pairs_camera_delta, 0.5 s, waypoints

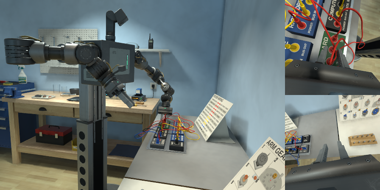R -50 38 865, 68 73 4, -10 16 -98, 32. L 168 213 1567, -15 90 -41, -98 -7 19, 31. Base. Camera 513, 3 -99 -16

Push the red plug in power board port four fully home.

R: position x=+0 y=+0 z=+0 | L: position x=+2 y=-21 z=+9 rotation rx=-0.1 ry=+0.0 rz=-0.1 | base forward=+0 left=+0 turn_left=+0.0
